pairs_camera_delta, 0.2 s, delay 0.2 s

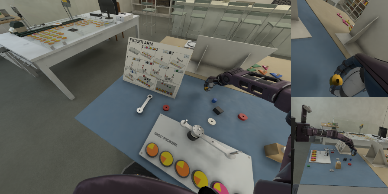R 405 -59 640, 0 63 77, 16 -76 63, 21, tips 13 21 104, 20 55 105, 5 56 105, -8 34 48, -18 34 44. Base. Camera 514, 0 -63 -78

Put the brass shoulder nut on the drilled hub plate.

position x=-25 y=-44 z=-75 rotation rx=+0.0 ry=-10.9 rz=-13.3 grip=-15 thumb thumb_x=+2 thumb_y=+17 thumb_z=-5 index index_x=-1 index_y=-8 index_z=-2 middle middle_x=+0 middle_y=-8 middle_z=-3 ring ring_x=-1 ring_y=+1 ring_z=-1 little little_x=+0 little_y=+1 little_z=-1 | base forward=+0 left=+0 turn_left=+0.0
